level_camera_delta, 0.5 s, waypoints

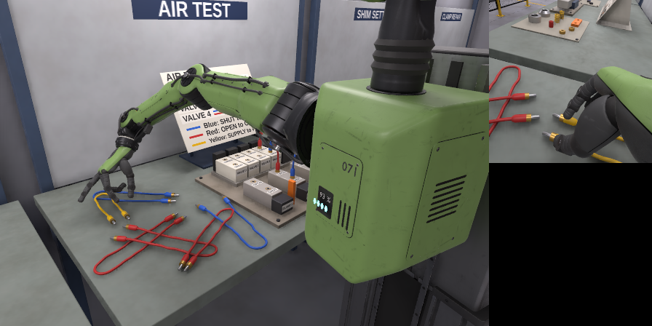R -340 450 819, 28 90 -33, -74 -1 -67, 8, tips 19 27 125, 21 67 126, 6 33 91, -18 145 97. Base. Camera 1361, 0 39 92, 100 0 0

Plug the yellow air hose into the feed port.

R496549498510507507499t501499500i500500500m500500500r500500500 B500500500
